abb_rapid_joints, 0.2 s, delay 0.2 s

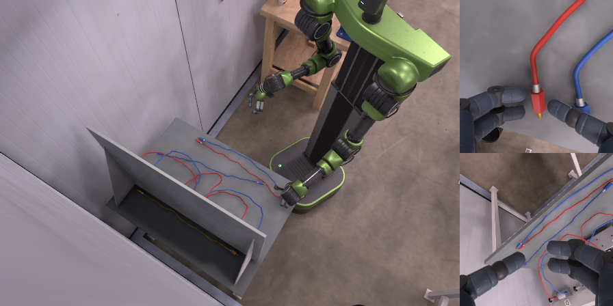R joints -2 -35 135 -32 -79 -63, 357 -255 1064, 57 13 -81, 15 95 26, 24, tips 0 -21 130, 12 20 130, -12 20 131. L joints 6 4 72 22 -106 31, 434 214 855, 9 -1 -100, -79 -61 -7, 24, tips 0 21 129, 12 -21 131, -12 -20 131. Torso joints 828. Base. Camera 949 568 2692, -20 -37 -91, -85 53 -3
T_ROB_R: MoveAbsJ [-1.8,-35.0,134.9,-32.5,-79.4,-62.9], vmax, fine, tool0;
T_ROB_R: g_MoveTo 24.2;
T_ROB_R: Set_thumb [0.0,-21.2,129.8];
T_ROB_R: Set_index [11.5,20.1,130.5];
T_ROB_R: Set_middle [-11.5,19.9,131.0];
T_ROB_L: MoveAbsJ [5.8,4.3,72.1,21.7,-105.8,30.8], vmax, fine, tool0;
T_ROB_L: g_MoveTo 24.2;
T_ROB_L: Set_thumb [0.0,21.1,129.0];
T_ROB_L: Set_index [11.5,-20.7,131.1];
T_ROB_L: Set_middle [-11.5,-19.6,130.6];
Set_torso [828.0];
Set_base [0.0,0.0,0.0];

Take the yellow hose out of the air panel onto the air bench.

T_ROB_R: g_MoveTo 24.5;
T_ROB_R: Set_thumb [0.0,-21.7,129.8];
T_ROB_R: Set_index [11.5,20.5,130.4];
T_ROB_R: Set_middle [-11.5,19.7,131.0];
T_ROB_L: MoveAbsJ [5.8,3.9,73.4,21.8,-106.6,31.2], vmax, fine, tool0;
T_ROB_L: Set_thumb [0.0,21.2,128.9];
T_ROB_L: Set_index [11.5,-19.5,130.9];
T_ROB_L: Set_middle [-11.5,-20.2,130.9];
Set_base [0.0,-0.1,0.0];
